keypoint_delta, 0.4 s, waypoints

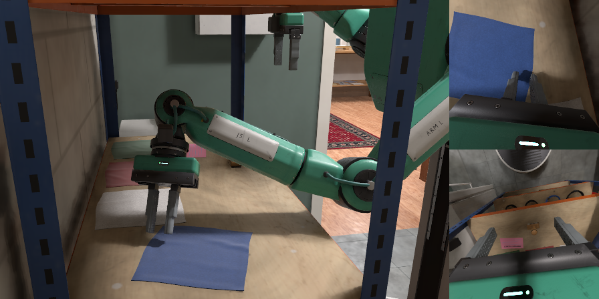R 156 106 1057, 0 100 0, 18 0 -98, 110. L -112 339 620, -9 84 -53, -99 0 15, 22. Camera 367, 0 31 95, 100 0 0

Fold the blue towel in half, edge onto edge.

R500500500500500500500500500 L501511500499500500499500500
